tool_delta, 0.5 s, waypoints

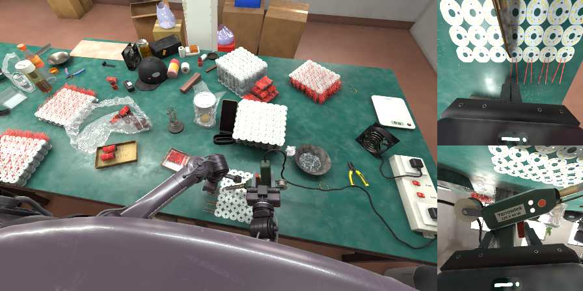R 169 688 297, 17 23 96, -96 26 11, 54. L -36 799 299, -15 99 6, -30 1 -95, 0. Base. Head 12 58. Camera 1566, 0 85 53, 100 0 0

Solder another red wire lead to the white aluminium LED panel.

R495503498500500499491 L500500500 B500500500 E500500
